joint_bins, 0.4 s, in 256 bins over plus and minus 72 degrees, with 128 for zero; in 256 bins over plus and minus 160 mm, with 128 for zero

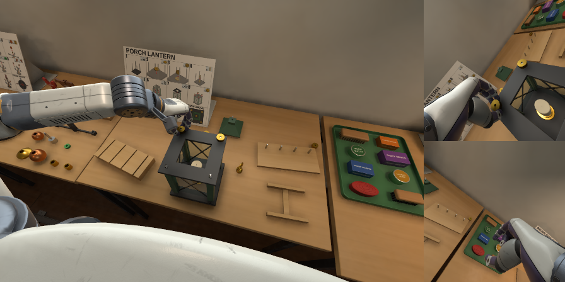R joints 86 101 -77 131 76 -65 35, 416 -407 1107, 0 0 -100, 100 -2 0, 22, tips 15 21 124, 15 73 125, 6 43 74, -10 40 66, -21 40 59. L joints 66 68 -78 130 53 -59 42, 461 204 984, -1 1 -100, -90 44 1, 17, tips 16 -31 124, 24 -63 125, 6 -63 125, -9 -40 63, -21 -39 57. Torso joints 753. Base. Head 14 55. Camera 120 17 1454, 56 14 -82, 24 -97 0

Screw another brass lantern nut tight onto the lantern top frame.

128 128 128 128 128 128 128 59 128 128 128 128 128 128 128 128 128 128 128 128 128 128 128 132 126 128 107 192 136 26 6 128 132 129 128 126 129 129 127 129 127 128 125 128 128 126 128 128 128 128 128 128
